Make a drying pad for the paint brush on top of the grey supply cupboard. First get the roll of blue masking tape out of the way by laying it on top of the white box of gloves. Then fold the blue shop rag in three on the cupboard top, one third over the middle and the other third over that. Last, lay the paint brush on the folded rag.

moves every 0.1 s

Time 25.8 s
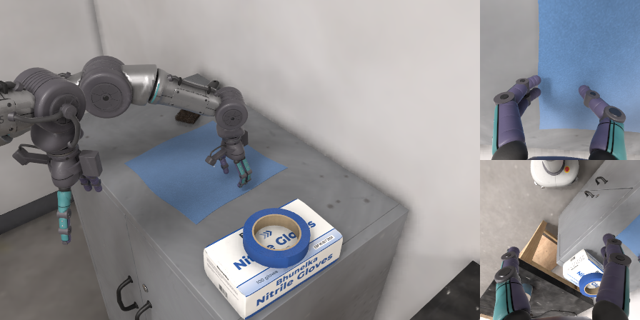C538 R445614364500600500512500599083t500450596i508549597m492549597e407564322 L497661436505600505433500574039t500526596i508475597m492475597e443601423

L500506498
L499506499499500500500
L499506499
L499505499
L500504499
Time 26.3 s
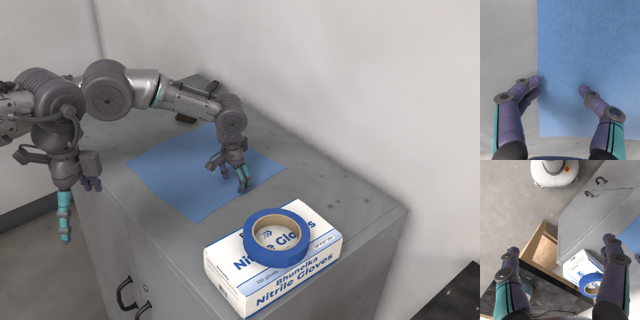C538 R445614364500600500512500599083t500450596i508549597m492549597e407564322 L497664435505600504433500574039t500526596i508475597m492475597e443602423

L500504500
L500503500
L500503500
L500503500
L500503500
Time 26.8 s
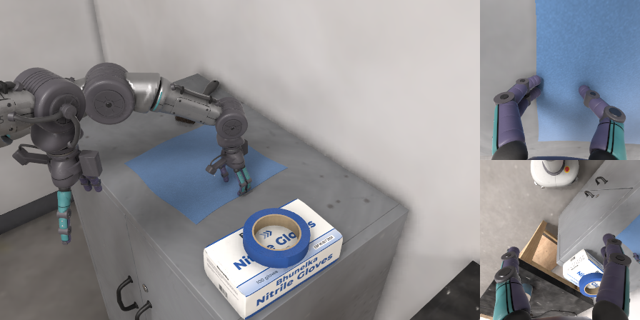C538 R445614364500600500512500599083t500450596i508549597m492549597e407564322 L497666435505600504433500574039t500526596i508475597m492475597e443604423

L500503500
L500503500
L500499500
L499499500
hold
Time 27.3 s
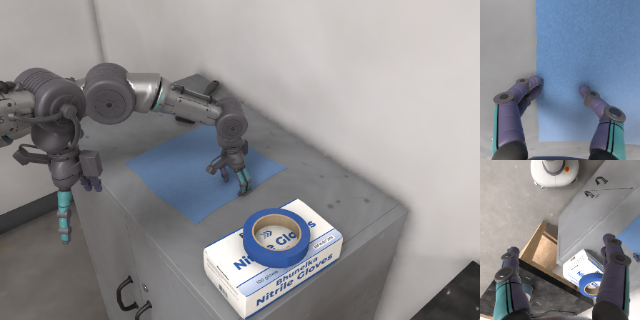C538 R445614364500600500512500599083t500450596i508549597m492549597e407564322 L497666435505600504433501574039t500526596i508475597m492475597e443604423

hold
L500500500
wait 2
L500501500
L500502500
hold
Li500499500
L499502500
hold
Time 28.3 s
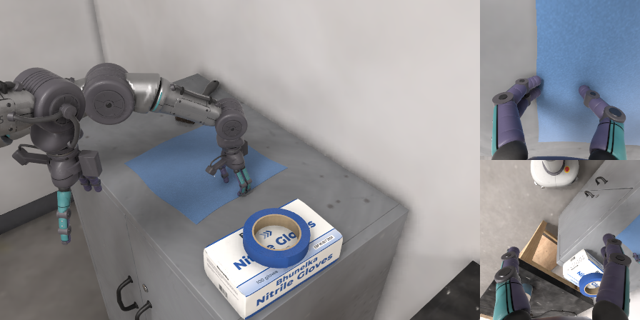C538 R445614364500600500512500599083t500450596i508549597m492549597e407564322 L497666435506600504433501574039t500526596i508475596m492475597e443604423

hold
L500502500t500499500i500501501m500501500
Lt500495500i500504501m500505500
Li500505501
L499503501t500495500m500505500
L499503501t500495500i500505501m500506500
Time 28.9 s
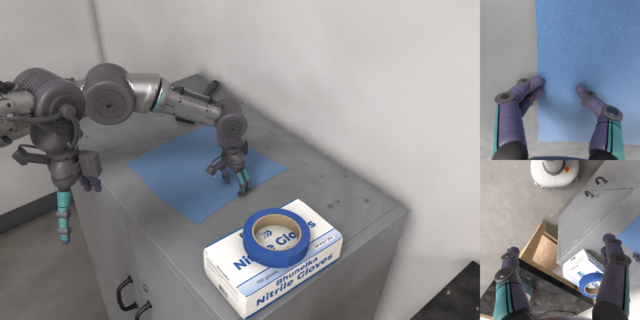C538 R445614364500600500512500599083t500450596i508549597m492549597e407564322 L497666435506600504433501574033t500522596i508477597m492478597e443604423

Lt500495500m500506500
Lt500495500i500505500m500506500
Lt500494500i500505500m500506500
Lt500494500i500505500m500506500
L500502500i500505500m500507499
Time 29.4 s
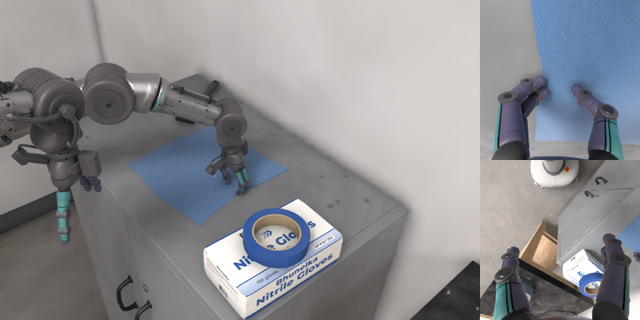C538 R444614364500600500512500599083t500450596i508549597m492549597e407564322 L497666435506600504433501574023t500518597i508480597m492485597e443604423

Lt500493499i500505500m500507499
L500503500t500498499i500505500m500506499
Li500505500m500505500
Li500505500m500505500
Lm500505500
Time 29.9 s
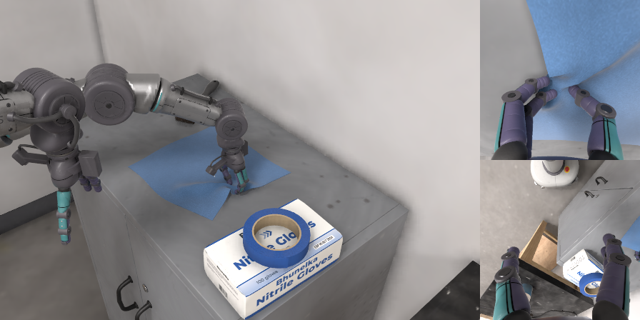C538 R445614364500600500512500599083t500450596i508549597m492549597e407564322 L497666435506600504433501574014t500515596i508485596m492493597e443604423

Li500504500m500505500
Li500504501m500505500
Lm500506500
Li500504501m500506500
Li500504500
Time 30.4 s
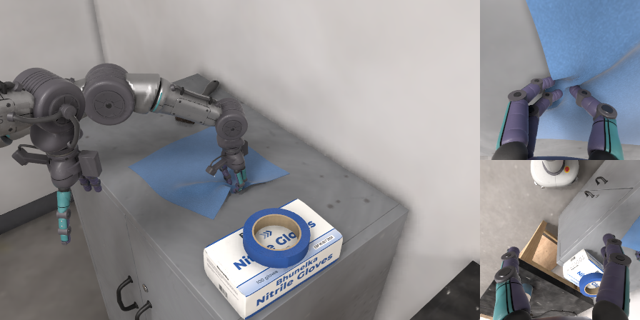C538 R445614363500600500512500599083t500450596i508549597m492549597e407564322 L497666435506600504433501574010t500516596i508490597m492499597e443604423

Li500505500
Li500505500
Lt500499500
Li500504501
Li500504501
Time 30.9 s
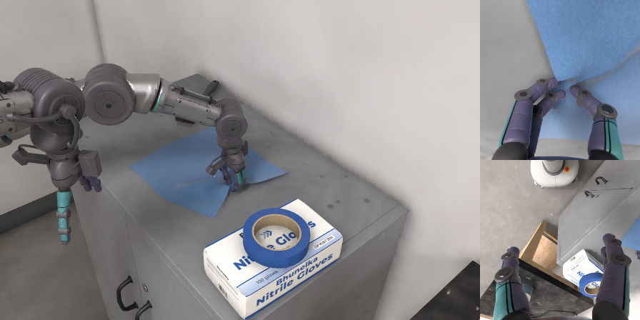C538 R445614363500600500512500599083t500450596i508549597m492549597e407564322 L497666435506600504433501574006t500516596i508495597m492502597e443604423

Li500505500
Li500505500
Li500505500
Lt500490496i500506497m500506496
Lt500478490i500513492m500514491
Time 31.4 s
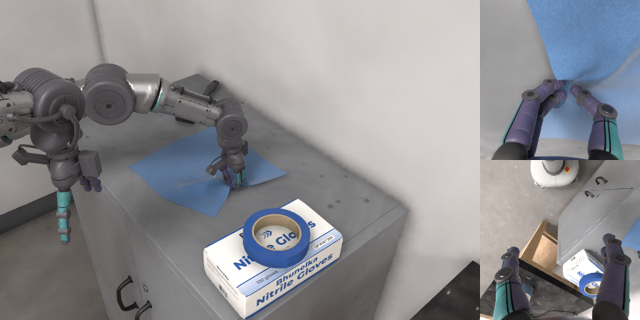C538 R445614363500600500512500599083t500450596i508549597m492549597e407564322 L497666435505600504433501574003t500516596i508500596m492503597e443604423

Lt500470481i500519485m500521484
Lm500520484
hold
hold
L499498501
L498496502
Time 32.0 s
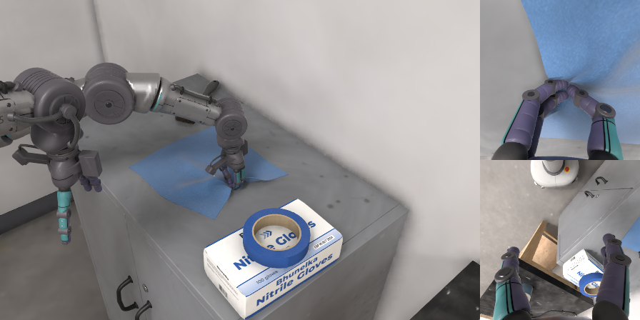C538 R445614364500600500512500599083t500450596i508549597m492549597e407564322 L497666435505600504433500574000t500509594i508503594m492510593e443604423

L497492503500501500500
L497488503t500480486i500517488m500509493
L496486504t500482487m500505496
L495486506
L495487506i500518488
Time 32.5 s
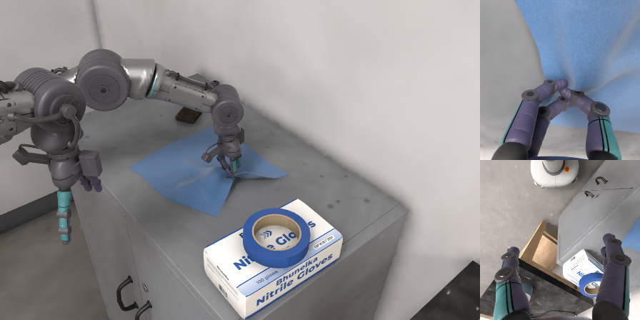C538 R445614364500600500512500599083t500450596i508549597m492549597e407564322 L495660438505600504433500575000t500505593i508502594m492516588e442598424

L495487505t500480486i500520487
L494487506
L493487507i500521486
L492488507t500480484
L493488506i500522485
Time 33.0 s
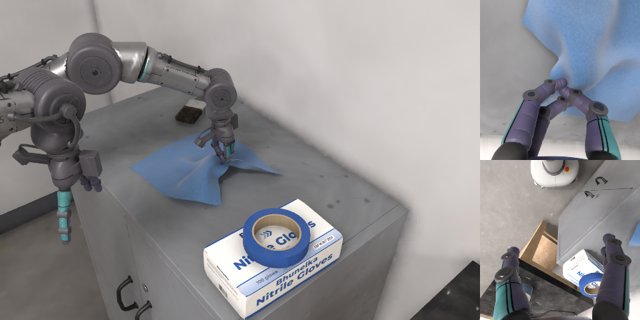C538 R445614364500600500512500599083t500450596i508549597m492549597e407564322 L492653441505600504433500575000t500504594i508502596m492516589e439592427

L495490505t500479484
L496493504
hold
Lt500480483
Li500522484
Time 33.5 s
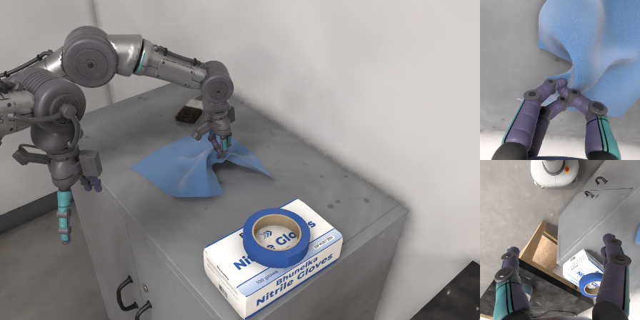C538 R445614364500600500512500599083t500450596i508549597m492549597e407564322 L490651442505600504433500575000t500504594i508502596m492516589e437589428

hold
Lt500480484
Li500522484
hold
Lt500479483
L500500498
L501500494
L503501490t500478483
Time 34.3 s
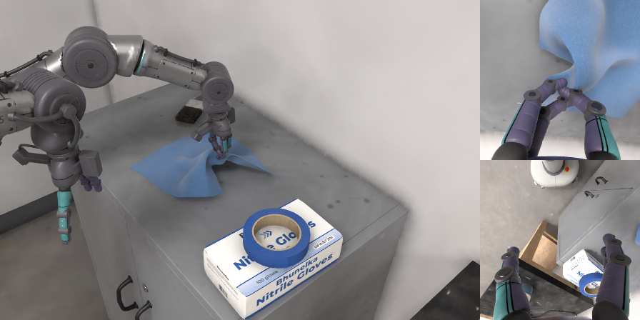C538 R445614364500600500512500599083t500450596i508549597m492549597e407564322 L490651442505600504433500575000t500503594i508502596m492516589e437589427

L505503488
L506504487
L505504487500499500500t500478482
L505504488
L506505489
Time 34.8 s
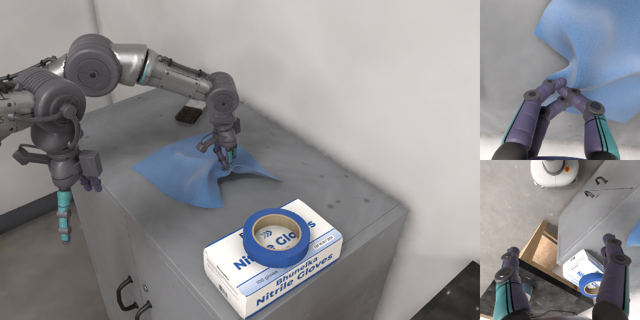C538 R445614364500600500512500599083t500450596i508549597m492549597e407564322 L493653435505600505433500574000t500503595i508501597m492516589e439591423

L507506490
L508507491
L507509491
L506511492
L506511494
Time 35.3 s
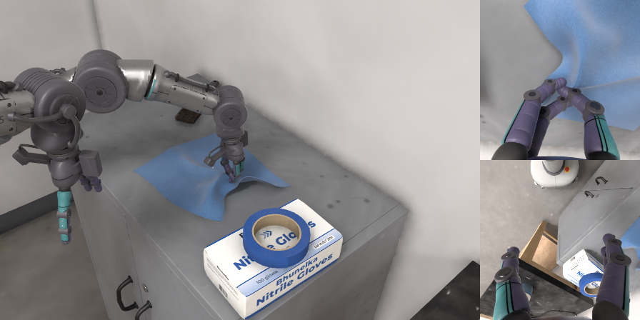C538 R445614364500600500512500599083t500450596i508549597m492549597e407564322 L497658430505600505433500574000t500503595i508501597m492516589e442597420

L505508496
L503505498
hold
hold
hold
L499500500
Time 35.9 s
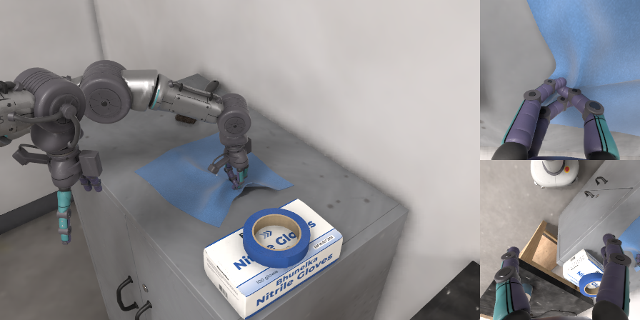C538 R445614364500600500512500599083t500450596i508549597m492549597e407564322 L498660429505600505433500574000t500503595i508501597m492516589e443601419

L498504501t500478481
L498507503
L497509503
L497509502
L498506501501500500500
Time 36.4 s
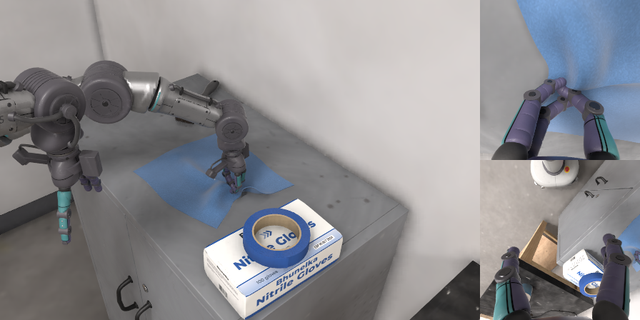C538 R445614364500600500512500599083t500450596i508549597m492549597e407564322 L497664430505600505433500574000t500502595i508501597m492516589e443601420

hold
hold
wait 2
Lt500481484i500520486m500502497
Lt500496495i500504495m500487505
Lt500513501i500484500m500471508
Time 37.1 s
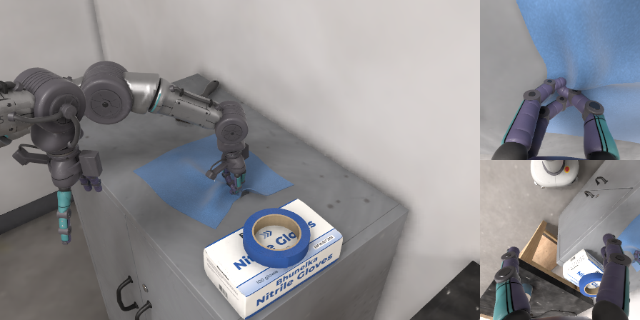C538 R445614364500600500512500599083t500450596i508549597m492549597e407564322 L497664430505600505433499574000t500502594i508500596m492514590e444602420

Lt500520501i500478500m500464507
Lt500524502i500474501m500468506
Li500483500
Lt500506500i500493500
Li500499500
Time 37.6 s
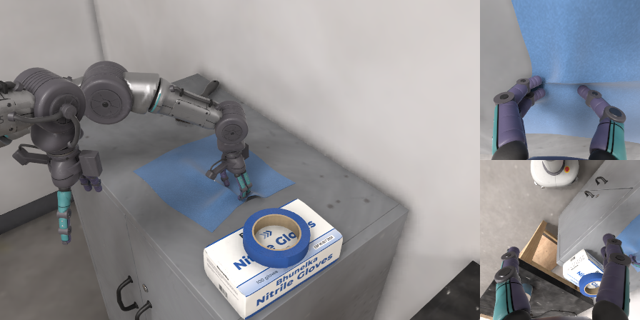C538 R445614364500600500512500599083t500450596i508549597m492549597e407564322 L497664430505600505433499574035t500524595i508476597m492480597e444602420

Lt500499501i500502500
hold
Li500501500
hold
hold
L499493499
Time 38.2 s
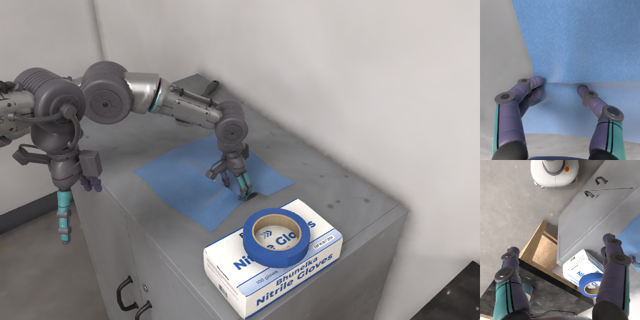C538 R445614364500600500512500599083t500450596i508549597m492549597e407564322 L497664430505600505433499574035t500524596i508477597m492477597e444602420

L498486497
L496483493499500500500
L495484490
L492488487498500501500
L490493483498500502500
